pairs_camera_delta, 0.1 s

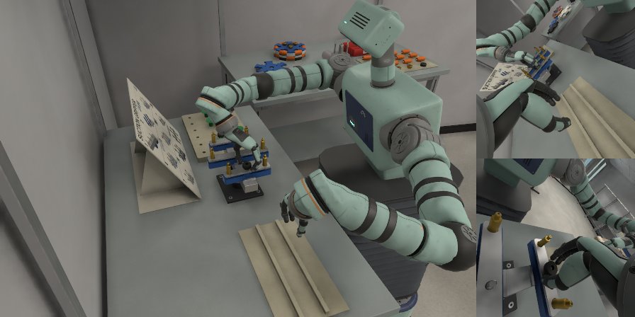R 25 14 1040, 3 81 58, 84 29 -45, 33, tips 13 17 104, 18 62 106, 3 62 105. L 129 151 829, 3 81 58, 31 55 -78, 36, tips 13 -15 104, 18 -64 105, 3 -63 105. Base. Camera 750, -3 -81 -58

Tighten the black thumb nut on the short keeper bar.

R: position x=+0 y=+0 z=+1 rotation rx=+0.1 ry=-0.3 rz=-0.2 grip=+1 thumb thumb_x=+0 thumb_y=+0 thumb_z=+0 index index_x=+0 index_y=-1 index_z=+0 | L: position x=+0 y=+0 z=+0 grip=+1 thumb thumb_x=+0 thumb_y=+0 thumb_z=+0 | base forward=+0 left=+0 turn_left=+0.0
